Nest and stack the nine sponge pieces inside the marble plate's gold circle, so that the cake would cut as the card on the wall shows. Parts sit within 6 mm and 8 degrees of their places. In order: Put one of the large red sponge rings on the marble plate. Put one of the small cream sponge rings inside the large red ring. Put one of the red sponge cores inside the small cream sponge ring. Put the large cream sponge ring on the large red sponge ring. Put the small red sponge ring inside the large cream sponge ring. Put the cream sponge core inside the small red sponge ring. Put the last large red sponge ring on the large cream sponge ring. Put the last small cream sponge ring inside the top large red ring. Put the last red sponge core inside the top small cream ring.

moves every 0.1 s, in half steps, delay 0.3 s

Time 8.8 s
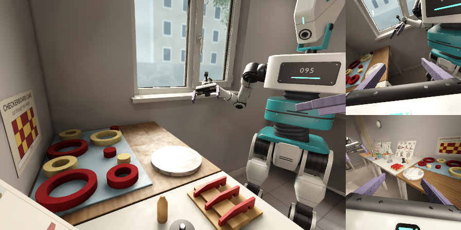C515 R546538473478529407408525530128e627553544 L612529378457540581590517539128e706533344

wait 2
R498500498503500504500
R492500497505498509500
R485500494508496515500
R479500493511496523500
R474498489512494529500
R468496488517492534500
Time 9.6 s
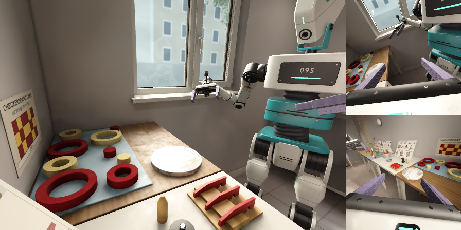C515 R545538473477530408407520530128e626553545 L612529378457540581590517539128e706533344

R460494487520492542500e457492510
R455490484523490547500
R451484482525488553500
R445478479528488559500
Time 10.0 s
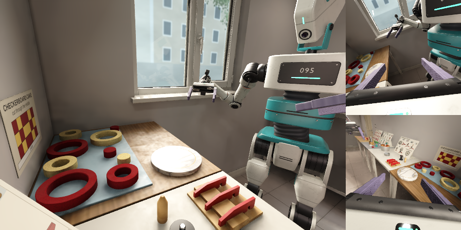C515 R538537470474535410403494525128e619554545 L612529378457540581590517539128e706533344

R436478472529488565500
R428484461523490564500e439502482
R427494453515494554500e449518467
R430500445510496547500e454524458
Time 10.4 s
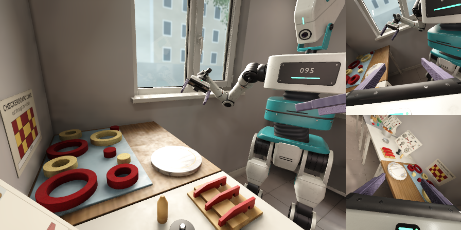C515 R527534466466541415414450510128e606551547 L612529378457540581590517539128e706533344

R435500438510496547500e455526454
R436496432513496551500e455524452
R439488425516494556500e453518450
R443480419518494560500e450514446
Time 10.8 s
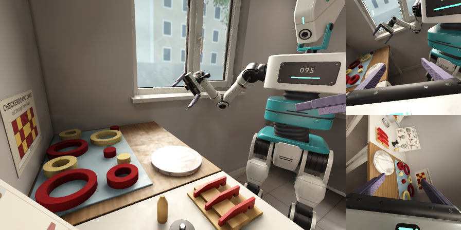C515 R510532455455536418442419497128e594553541 L612529378457540581590517539128e706533344

R448470414521496564500e450510444
R456460411523496567500e450504442
R465450406526496573500e450498442
R475440403529496577500e448492443
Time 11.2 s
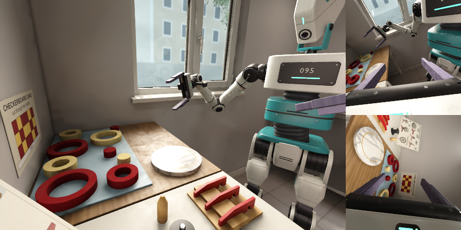C515 R498530440447527420476404484128e582557531 L612529378457540581590517539128e706533344

R485430403529496581500e450488442
R497422404532496586500e452482444
R511414404532498590500
R525408404529500593500
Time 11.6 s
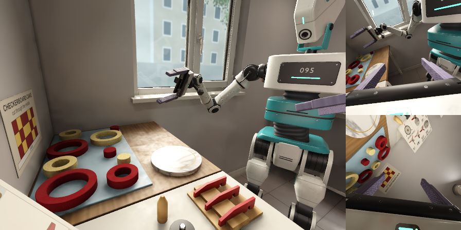C515 R489517417438509422537416461128e570556518 L612529378457540581590517539128e706533344

R537398404523500592500e457468447
R552390404512498589500e457462449
R572392405506494588500e461460451
R592404407508490590500e465458452
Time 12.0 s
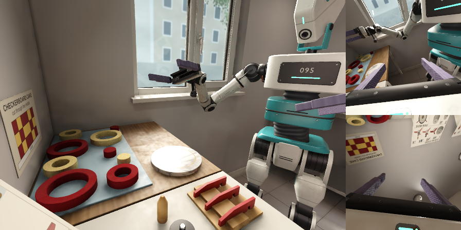C515 R492497396440486421579471446128e559551507 L612529378457540581590517539128e706533344

R609422411510490591500e468452456
R620444415510488591500e469448462
R624470421514488589500
R621496427516488589500
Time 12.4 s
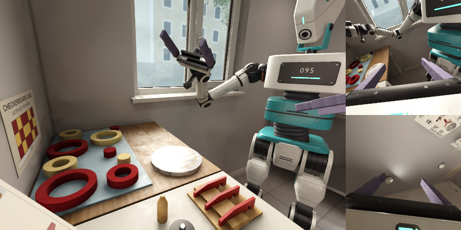C515 R508474375464459417579533449128e550542495 L612529378457540581590517539128e706533344

R612520434518486588500
R599544444522486584500e481444478
R583562454523488580500
R561578461525490577500
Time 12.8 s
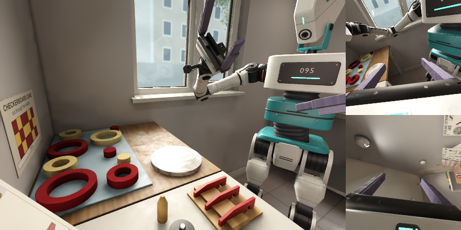C515 R534470358501457410540583461128e544530487 L612529378457540581590517539128e705533344

R541586472526490573500
R520590483527490567500
R501588492529492563500
R486584500528496557500
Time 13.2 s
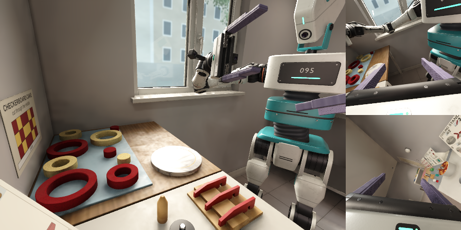C515 R550484348528484405485597479128e540519483 L612529378457540581590517539128e705533344

R473578508525496551500
R463572513524496545500
R460562518523498539500e498466498
R460552520521500535500e497462505
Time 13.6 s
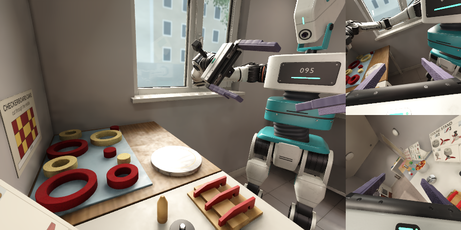C515 R549503347532519407443582497128e538509482 L612529378457540581590517539128e706533344

R462542519518500530500
R464534517517500522500
R472522514512500516500
R481516511508500513500
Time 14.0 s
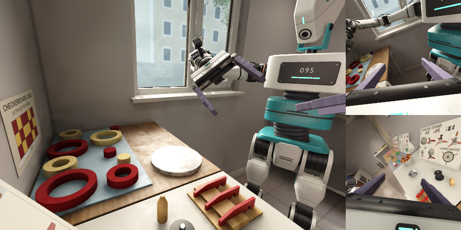C515 R541515350525540412424564508128e538502482 L612529378457540581590517539128e706533344

R489510506505502507500
R494502503
hold
R500500500
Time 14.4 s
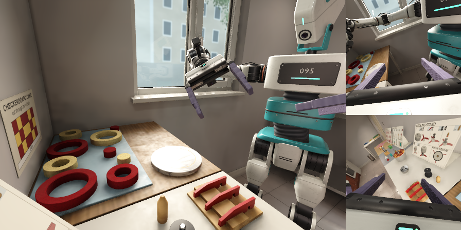C515 R534521354518552417415551514128e538499482 L612529378457540581590517539128e705534344

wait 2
B500500495
B500500485
B500500473
R498500502 L498500502 B500500463
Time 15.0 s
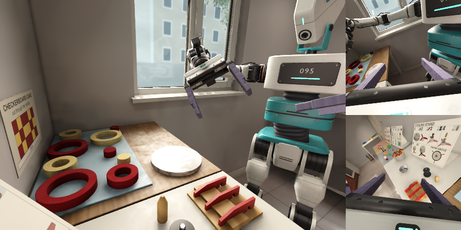C515 R534522354518553417415551514128e538499482 L612529378457540581590517539128e705534344

B500500453
R498500502 B500500445
B500500438
L498500500 B500500432
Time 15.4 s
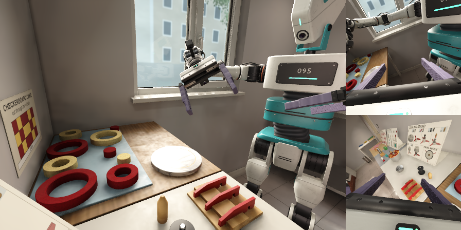C515 R526522365511553416416551521128e540499492 L606529383464540584593517532128e696534342

B500500427
R500500502 B500500424
B500500424
B500500425
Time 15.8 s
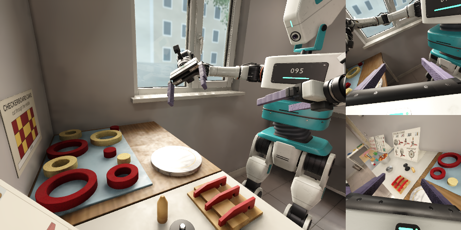C515 R510522394495553415422551536128e548499517 L592529396480540589598517514128e673534339

B500500428
B500500432
B500500438
B500500445
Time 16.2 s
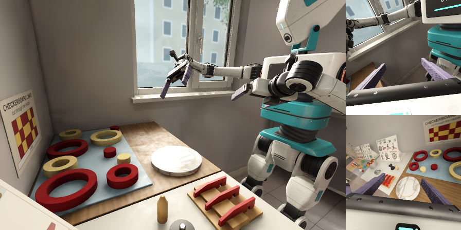C515 R499522434476553419433551554128e564499544 L579529417502540592598517490128e644534342

R500500498 B500500454
B500500464
R499500496 B500500474
L502500498 B500500485
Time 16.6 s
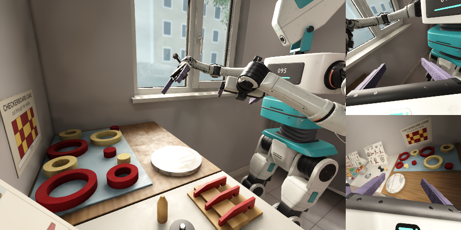C515 R497522468460553425444551566128e583499563 L572529435520540589594517471128e621534349

R499500496 B502500497
B508500509
B519500519
B531501530
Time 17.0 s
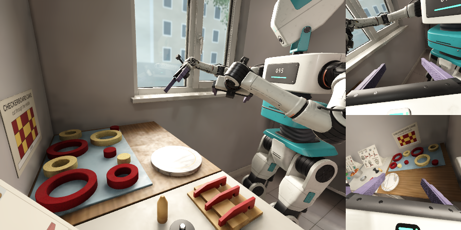C515 R498522482454553429450551570128e591499570 L570529444527540587592517464128e612534354

R495504497 L495502497 B541502539
R497502494 B549502548
R499500496500498500500 B555502555
B560503559
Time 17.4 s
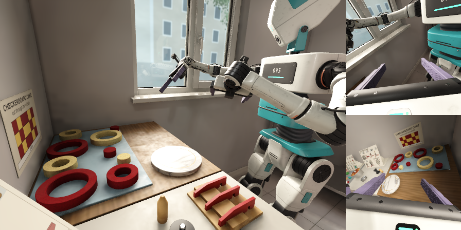C515 R490521471458553426446551567128e578499564 L564529437522540589593517469128e610534349

B564504562
B565504564
B563504563
B560504559
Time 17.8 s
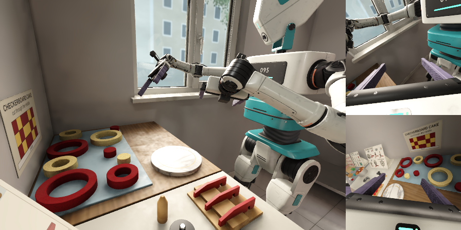C515 R467522436471553420435551557128e538499542 L545529415507540591597517485128e606534336

B555503554
B548502548
B540501540
B530501530
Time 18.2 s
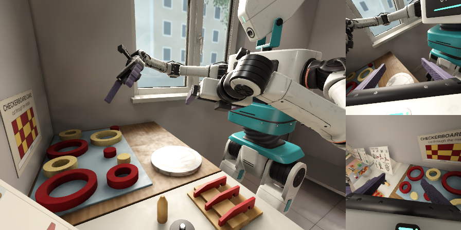C515 R447522391487553416426551543128e497499509 L529529385490540591598517504128e604534320

B520501520
R501496504 B509500509
R501496506 L501498504
hold
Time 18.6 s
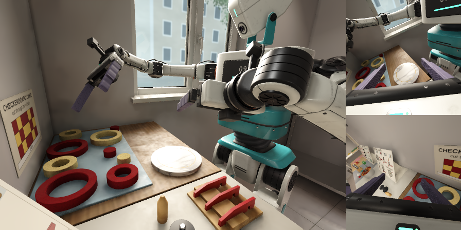C515 R440522360498553415421551534128e474499484 L521529365478540589597517516128e604534309

R500500502
hold
hold
L500500500
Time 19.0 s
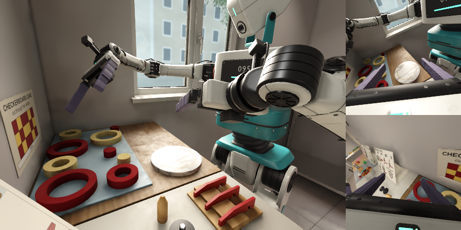C515 R439521357499553415420551532128e472499481 L521529363477540589597517518128e604534308

hold
hold
R501506492502500502500 L503500490500498500500
R504516481506500503460 L507498481502496502500
R508538458513500506460 L510498472503496504500
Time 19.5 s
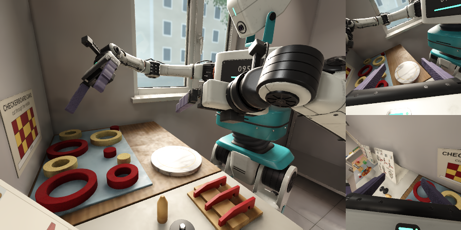C515 R439522357499553415420551532128e472499481 L521529363477540589597517518128e604534308

R512564440521498509460 L510498472503496504500
R511582444528498512500 L507498481
R507592461532500514460 L503500494
R502596484532500516460
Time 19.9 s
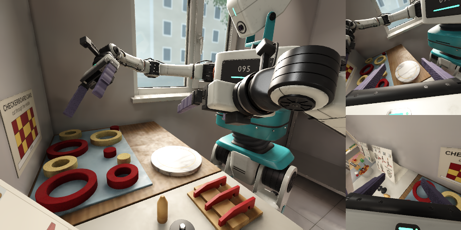C515 R440526352498557418419547535128e471498475 L522528359474539588596518520128e607534308

R496594499532500516461
R495594507534500516500
R497592508534498516500
R497588508532498514500
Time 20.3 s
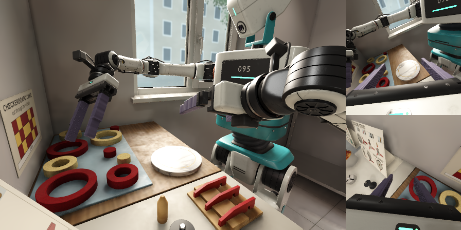C515 R442546343493575434415530543064e472498458 L523528356473538588596519521128e608534307

R497578508528500512500
R499554506519500509500
R498530502511500507500
R498512502
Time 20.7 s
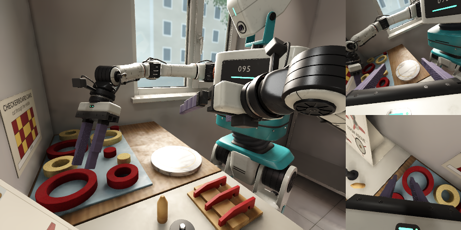C515 R441566345485588455412509546046e475499446 L523528356473538588596519521128e608534307

R500504502502500500500
hold
hold
hold
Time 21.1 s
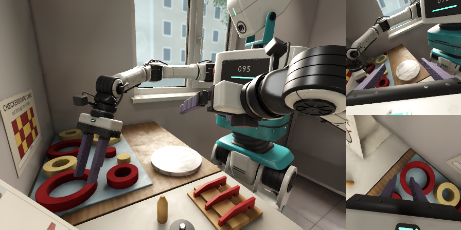C515 R440574345481591464412500547046e477501440 L523528356473538588596519521128e608534307

R499504494
R496508486
R494518483
R494528483
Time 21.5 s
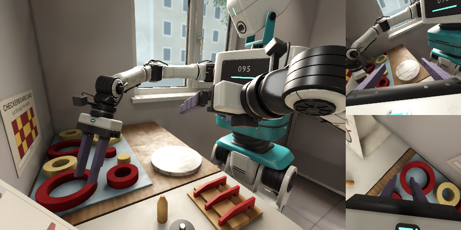C515 R440575345481591464412500547046e477501440 L523528356473538588596519521128e608534307

R496536488
R499538494
R498530498
R500520500
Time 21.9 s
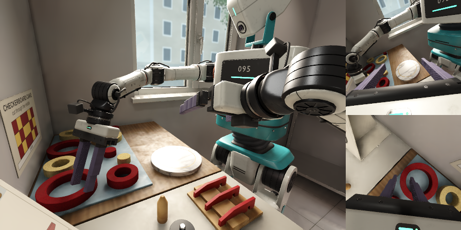C515 R439580342481592464412500547046e480504435 L523528356473538588596519521128e608534307

R498508500
hold
R500502500
R500502500500500500475
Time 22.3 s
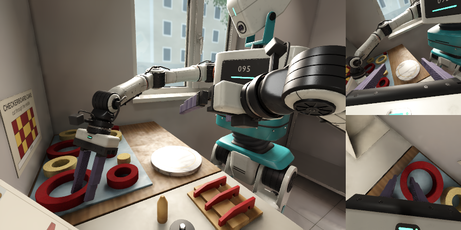C515 R439585342481591464412500547046e481508433 L523528356473538588596519521128e608534307

hold
hold
hold
hold
hold
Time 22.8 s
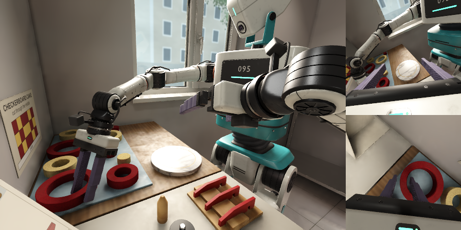C515 R439586342481591464412500547046e481508433 L523528356473538588596519521128e608534307

hold
hold
R500494500500500500496
R500484502
R500464500
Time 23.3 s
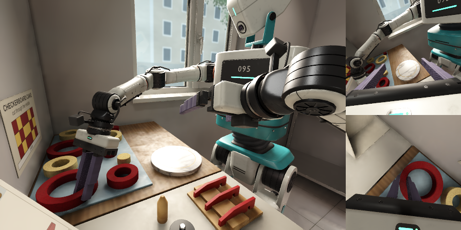C515 R439586342481591464412500547024e481508433 L523528356473538588596519521128e608534307

R504450501
R517450510500502500500
R531460520500504500500e483458535 Le500500500
R555476535500504500500
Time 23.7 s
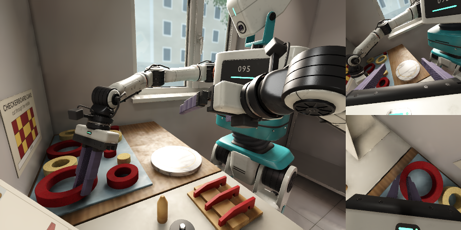C515 R439580342481591464412500547024e480506434 L523528356473538588596519521128e608534307

R577490546500506500500
R588498555502508500500
R594500556502510498500
R594502556502510498500
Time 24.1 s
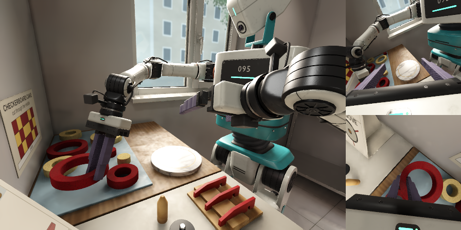C515 R449573347479591464413500550024e476498442 L523528356473538588596519521128e608534307

R595502558502508500500
R595500558502508500500
R592500556502510498500e500484512
R592502556502510498500e502486502
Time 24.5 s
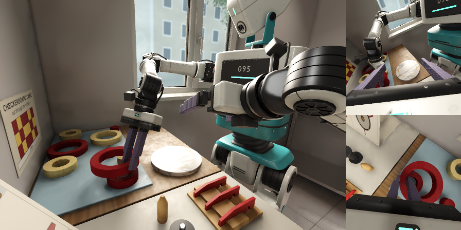C515 R469573359477591466417500556024e474492453 L523528356473538588596519521128e608534307

R594502556502510500500e503490492
R594500556502510500500
R592500556502508500500
R588502551502508500500
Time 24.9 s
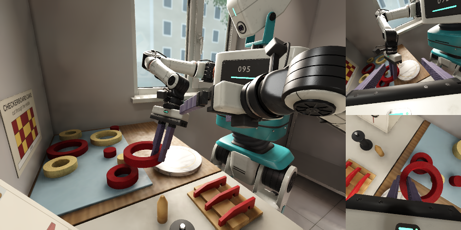C515 R488573370475591467421500561024e473489457 L523528356473538588596519521128e608534307

R575504544500508500500e511502460
R553512531e510504466
R529518518502502500500
R513526508
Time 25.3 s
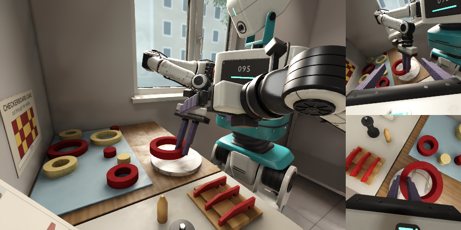C515 R508573382473591469425500567024e474489452 L523528356473538588596519521128e608534307

R502528502
R500520500
R500510500
R500506500
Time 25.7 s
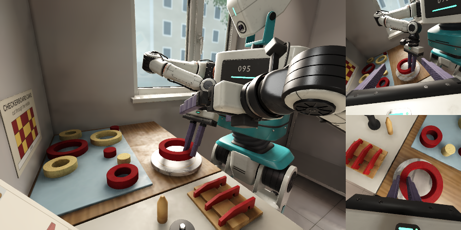C515 R516578387472591471427500568024e476491446 L523528356473538588596519521128e608534307

hold
hold
hold
hold
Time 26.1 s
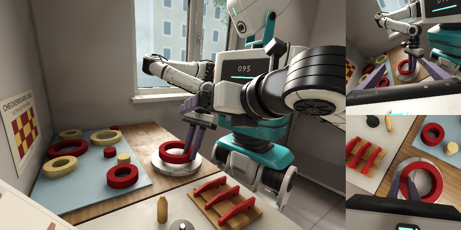C515 R516580387472591470427500568024e476494445 L523528356473538588596519521128e608534307

R498500498
R498504498
R498510498
R498514500
R500510500
R500504500500500500515
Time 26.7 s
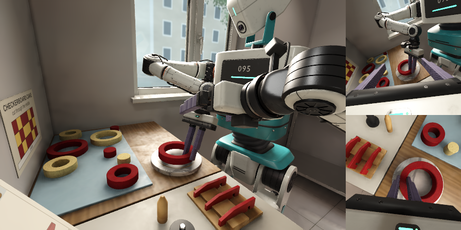C515 R516581386472591470427500568024e475494445 L523528356473538588596519521128e608534307

R500502500500500500513
hold
hold
hold
